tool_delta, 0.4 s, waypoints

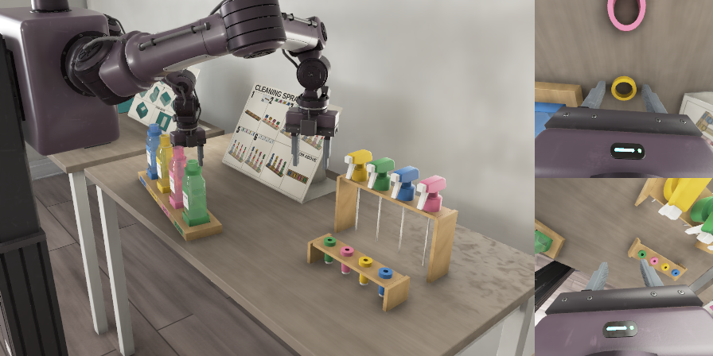R 99 442 1114, 0 100 0, 95 0 -30, 58. L -266 664 1651, 0 100 0, 88 0 47, 66. Base. Camera 679, 0 40 92, 100 0 0

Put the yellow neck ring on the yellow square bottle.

R500500500 L500500500500500500470 B500500500
